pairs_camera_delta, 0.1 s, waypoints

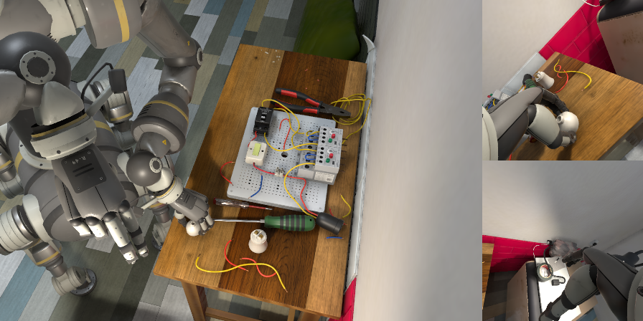R -148 74 515, 0 59 81, 52 69 -50, 81, tips 13 -11 103, 20 89 104, 5 90 105, -8 34 56, -18 33 50. L -107 153 966, 0 58 81, -95 -26 19, 28, tips 12 -16 104, 20 -57 105, 5 -57 105, -9 -34 54, -18 -33 49. Camera 1445, 0 -59 -81

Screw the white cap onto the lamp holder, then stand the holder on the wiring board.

R: position x=+0 y=+0 z=+0 thumb thumb_x=+0 thumb_y=+0 thumb_z=+0 index index_x=+0 index_y=+0 index_z=+0 middle middle_x=+0 middle_y=+0 middle_z=+0 ring ring_x=+0 ring_y=+1 ring_z=+0 little little_x=+1 little_y=-1 little_z=+1 | L: position x=+0 y=+0 z=+0 rotation rx=-0.1 ry=+0.0 rz=-0.1 grip=-15 thumb thumb_x=+1 thumb_y=-13 thumb_z=-3 index index_x=+0 index_y=+4 index_z=+0 middle middle_x=+0 middle_y=+6 middle_z=-2 ring ring_x=+0 ring_y=+0 ring_z=-1 little little_x=+1 little_y=-1 little_z=+0
